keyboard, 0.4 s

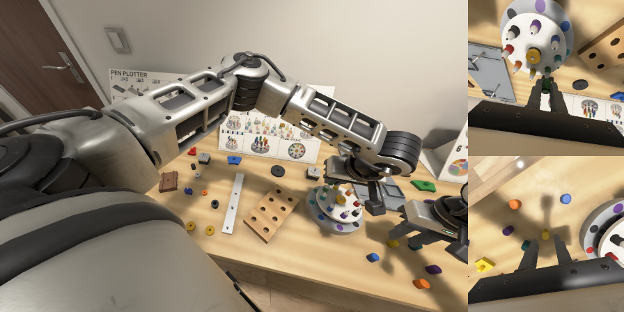R 440 435 135, 0 100 0, -90 0 43, 31. L 290 375 273, 10 91 40, -97 0 25, 16. Base. Head 40 45. Camera 1270, 0 71 71, 100 0 0

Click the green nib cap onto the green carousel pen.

L> f26 w1 x16
